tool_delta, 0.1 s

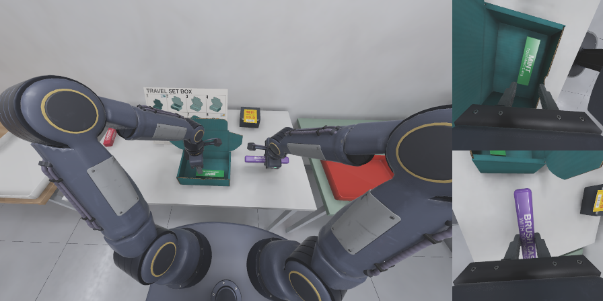R 175 571 375, 1 94 34, 4 -34 94, 29. L -115 600 359, 0 100 0, 11 0 -99, 46. Base. Camera 710, 0 80 59, 100 0 0

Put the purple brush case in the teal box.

R500500500500500500490 L464502488500500481504 B500500500
